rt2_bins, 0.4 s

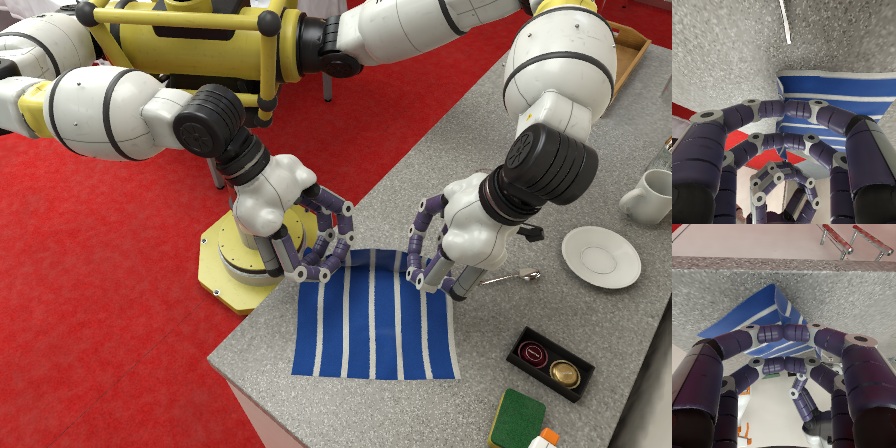R 634 412 77, 14 54 -83, -90 42 12, 0, tips 29 -11 210, 29 10 210, -29 10 211, -29 -10 212. L 609 589 71, -12 -36 -93, 99 2 -14, 0, tips 30 12 210, 29 -10 211, -29 -10 211, -29 9 212. Camera 1116 509 826, -60 -10 -79, -14 99 -2

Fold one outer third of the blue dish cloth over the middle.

0 170 129 114 133 148 123 255 129 130 126 128 125 125 128 125 126 128 131 126 162 131 114 128 152 137 255 128 126 127 128 132 126 128 132 126 128 124 126
